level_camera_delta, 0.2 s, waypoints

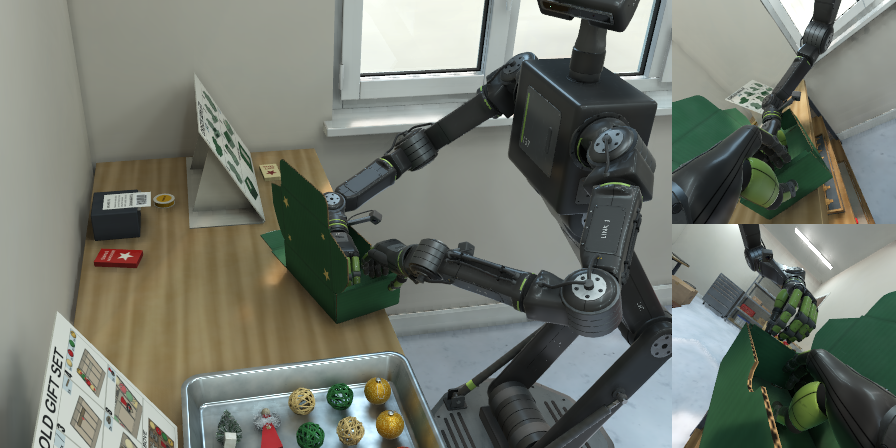R 54 965 1353, 9 81 -58, 13 -58 -80, 38, tips 16 30 123, 20 94 125, 4 71 126, -12 72 121, -28 73 109. L 129 899 1312, -16 94 31, 42 35 -84, 25, tips 15 -27 124, 21 -67 126, 4 -66 125, -12 -67 121, -27 -69 109. Base. Camera 1791, 1 51 86, 100 -2 0

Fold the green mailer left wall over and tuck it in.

R502506500501500500526t500478502i500510498m500500500r500500500l500500500 L501506499500500500499t500500500i500500499m499501500r500500501l500500500 B500500500
